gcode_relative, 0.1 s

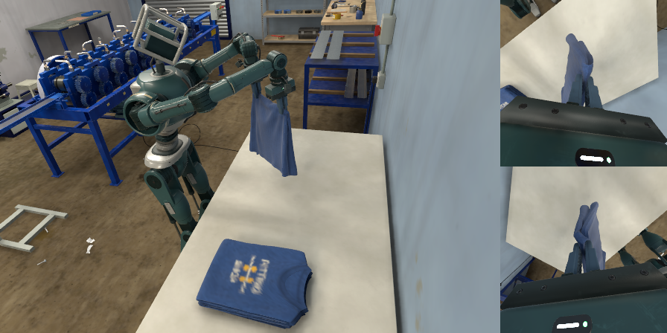R 585 -58 1236, 9 10 -99, -68 -72 -13, 9. L 442 80 1236, 9 11 -99, 68 72 14, 7. Base. Camera 823 -1233 1817, -26 77 -58, 96 27 -7

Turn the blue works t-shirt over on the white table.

T1 G91 G1 X1.9 Y-2.5 Z-0.3 A0.9 B-0.9 C-3.1 S6.8
T2 G91 G1 X9.9 Y4.7 Z-0.3 A0.8 B-0.9 C-3.1 S6.7
